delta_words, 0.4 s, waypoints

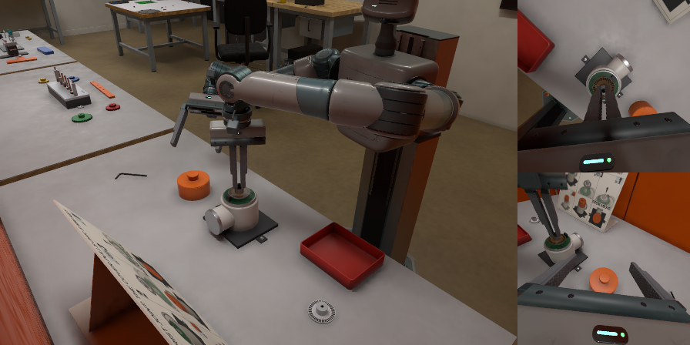R -181 507 976, -23 55 -80, -96 0 27, 128. L -50 531 815, 0 100 0, -100 0 -9, 9. Base. Camera 665, 0 52 85, 100 0 0

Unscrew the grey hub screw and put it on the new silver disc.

L right 0 ccw 37 open 15 B500500500
